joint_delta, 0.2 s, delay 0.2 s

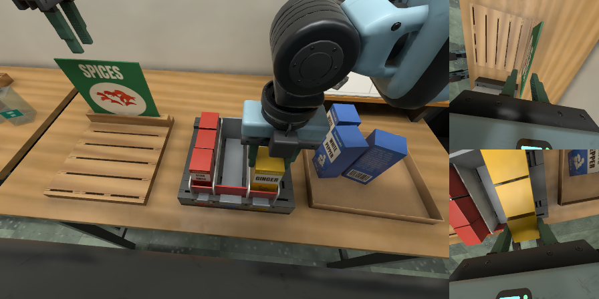R joints 142 24 -101 118 108 -80 91, 388 -60 980, 0 -1 -100, -1 -100 1, 51. L joints 142 45 -97 76 -76 103 -58, 574 333 1089, 0 0 -100, 100 0 0, 28. Torso joints 387. Base. Camera 194 6 1279, 58 5 -81, 8 -100 0

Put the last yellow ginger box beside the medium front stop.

R494500496502492504503494 B500500500
